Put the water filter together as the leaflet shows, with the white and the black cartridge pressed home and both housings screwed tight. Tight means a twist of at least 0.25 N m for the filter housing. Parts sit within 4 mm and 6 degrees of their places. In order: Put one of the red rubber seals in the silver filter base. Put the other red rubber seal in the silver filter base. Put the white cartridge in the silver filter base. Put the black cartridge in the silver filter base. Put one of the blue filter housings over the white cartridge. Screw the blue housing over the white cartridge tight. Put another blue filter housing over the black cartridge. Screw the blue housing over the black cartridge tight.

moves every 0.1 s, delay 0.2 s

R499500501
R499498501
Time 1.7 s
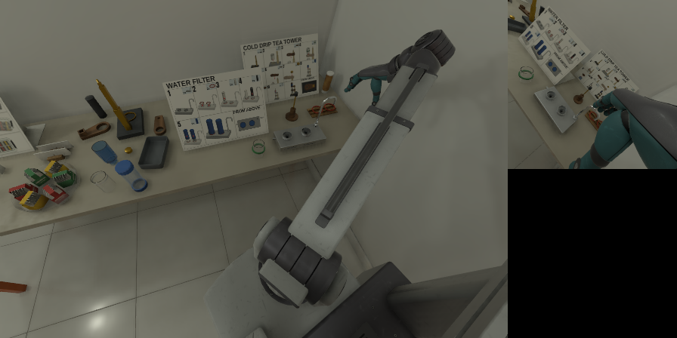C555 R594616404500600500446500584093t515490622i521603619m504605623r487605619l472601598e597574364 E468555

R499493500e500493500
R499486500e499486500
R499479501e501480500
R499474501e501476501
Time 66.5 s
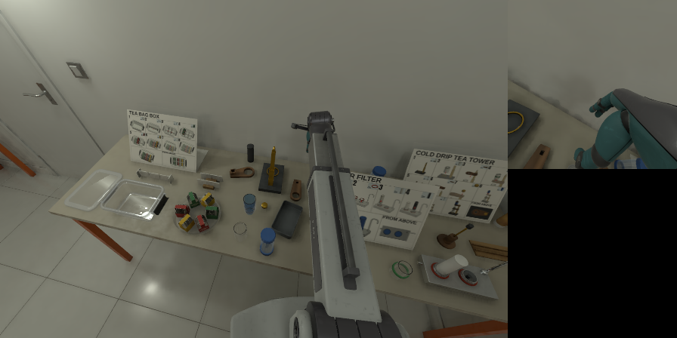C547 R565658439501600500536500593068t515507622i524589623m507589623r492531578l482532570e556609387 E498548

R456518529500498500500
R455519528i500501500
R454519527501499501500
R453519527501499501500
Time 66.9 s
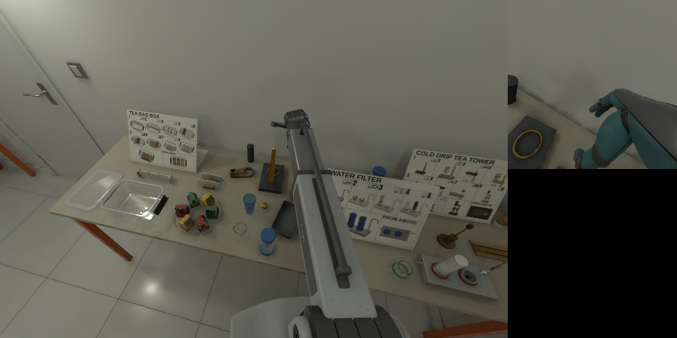C548 R543670445501600500532500595069t515506622i524589623m507589623r492531578l482532570e539620392 E498548

R453518526
R454517526500499500500
R455518526
R456517526
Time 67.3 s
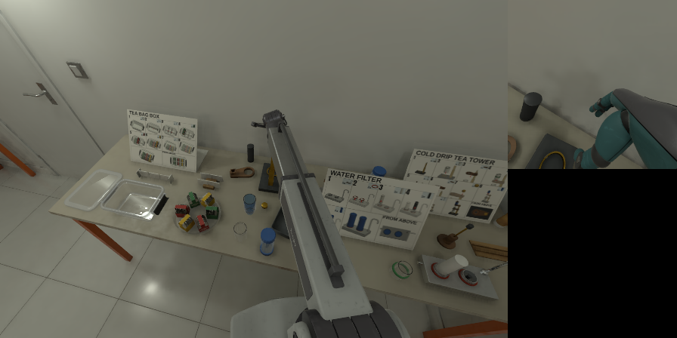C548 R523678456500600500531500595069t515506622i524590623m507590623r492531578l482532570e522627404 E498548

R463515523
R472512519
R481508514
R489504509
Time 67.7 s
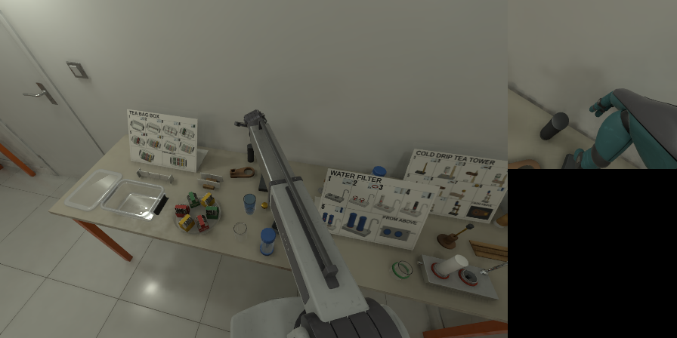C548 R505685466501600500530500595069t515506622i524590623m507590623r492531578l482532570e506633415 E498548

R495502505
R498500502
hold
hold
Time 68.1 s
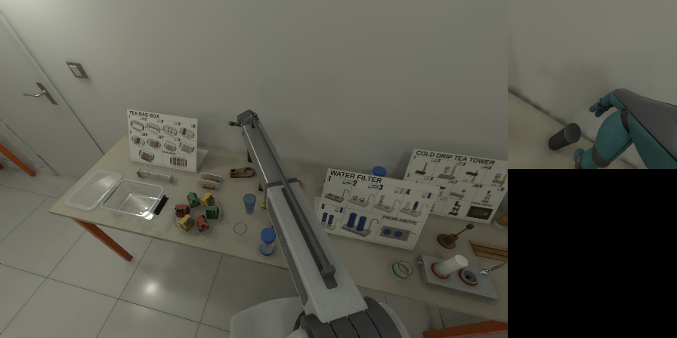C548 R499688470501600500530500595069t515506622i524590623m507590623r492531578l482532570e500636419 E498548

hold
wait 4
R502499500
hold
hold
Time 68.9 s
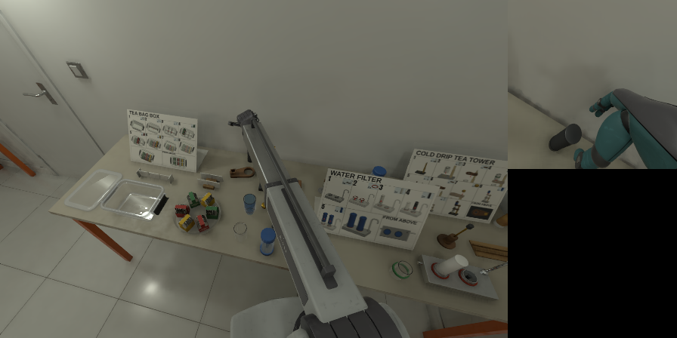C548 R498688471500600500530500595069t515506622i524590623m507590623r492531578l482532570e500636419 E498548

hold
R498506501t500501500i500498500m500498500
R496514502t500504500i500499500r500500499l501500500
R496523503t500501500m500499500r499500500l500500501
R498528502t500503500i500497500m500496500
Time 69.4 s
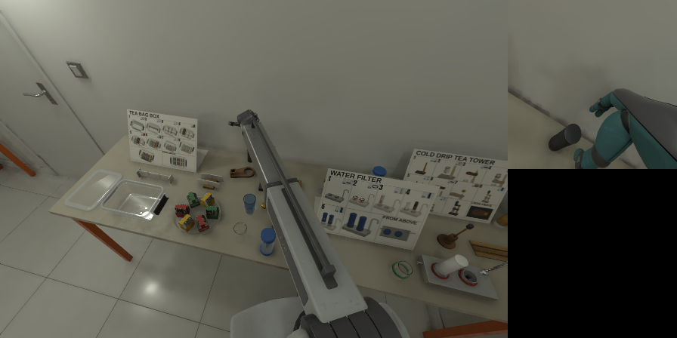C548 R498688471500600500530500595069t515506622i524589623m507589623r492531578l482532570e500636419 E498548

R500527501t500503500i500494500m500495500
R501522500i500494500m500495500
R501517499t500503500r500500499
R501511500
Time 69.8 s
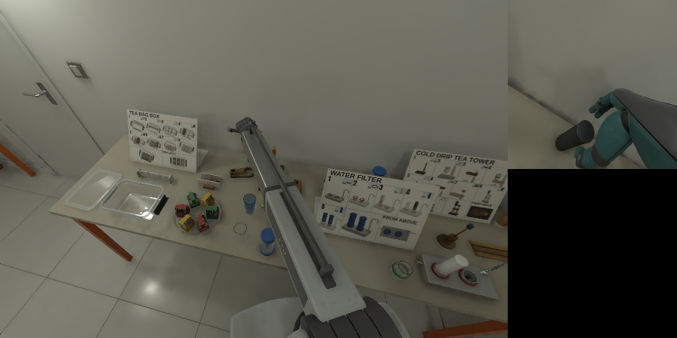C548 R497699471500600500530500595061t515509622i524585623m506585623r491531579l482532571e499646420 E498548

R501506500t500501500i500498500m500498500l501500500
Rt500505499i500496500m500496499r501499497l501500498
Rt500501500i500501500m500500499r500500499l501501500
Rt500503500i500498500m500498500
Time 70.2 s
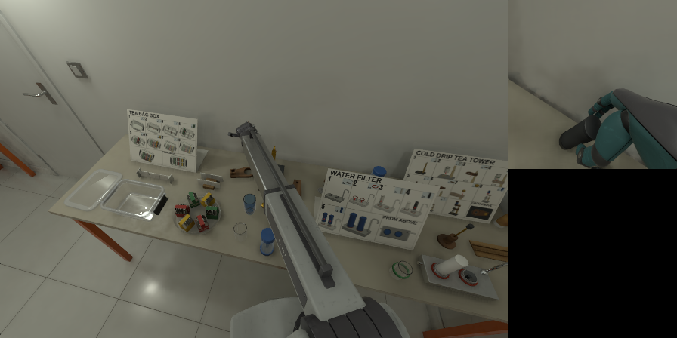C548 R497705471500600500530500595055t515512622i524582623m506582623r491531578l482532571e499650420 E498548

Rt500505500i500495500m500495500
Rt500509500i500491500m500491500l500500501
Rt499509500i500489500m500489500
Rt499507500i500495500m500496500
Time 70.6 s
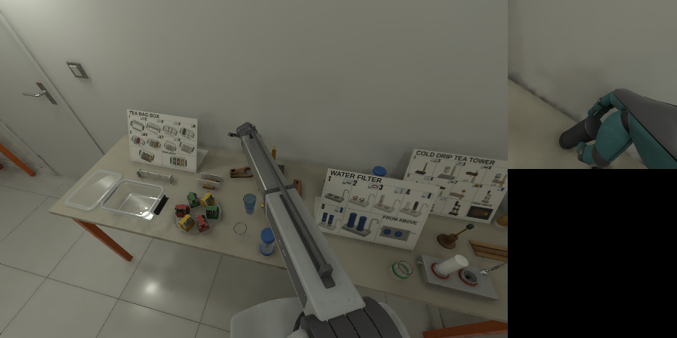C548 R497705471500600500530500595048t516516622i524579623m506579623r491531578l482533570e499650420 E498548

Rt500497500i500496500m500496500
Rt501501499i500499500m500499500
Rt501506498i499497499m500497499r500499497l501500498
Rt501511497i499497499m500497499r501499496l502499496
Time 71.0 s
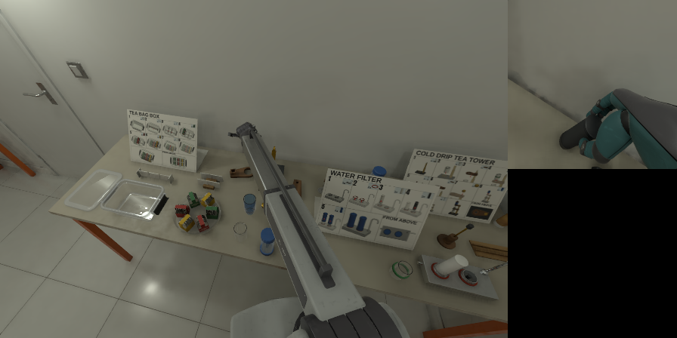C548 R497705471500600500530500595035t515521622i524571623m506571623r491531578l481532570e499650420 E498548

Rt501510498r501499496
Rt501510499i500494500m500495499r500499496l502500496
Rr500499496l501499496
Rt500509498r500499496l501499496
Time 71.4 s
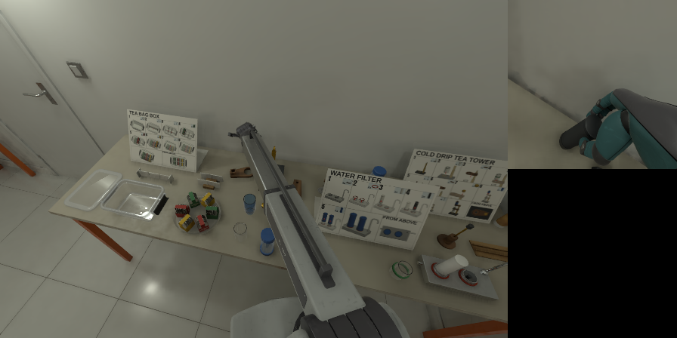C548 R497705471500600500530500595033t515523621i523570623m506570623r492530575l483531567e499651420 E498548

Ri499495499r500499496l501499496
Rr500499496l501500496
R501497500t502516496i499492499m499493498r500499496
R501490500t502520494i499490498m499490497r500499496
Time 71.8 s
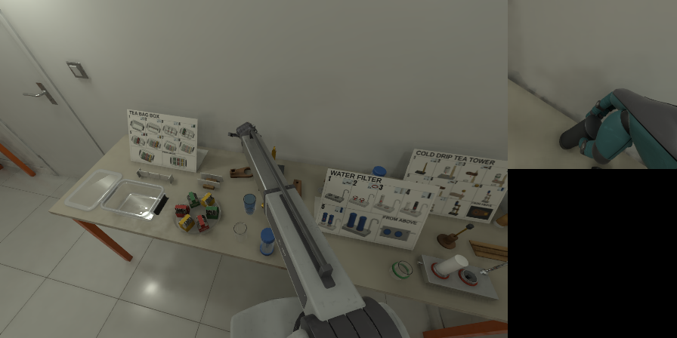C548 R497705471500600500530500595032t515522622i524569623m507570623r492529571l483530561e499650420 E498548

R502480498t502520494r500500496l500501498
R502471494t502522493i498487497m500488496
R502465485r500500497
R503463472r500500497
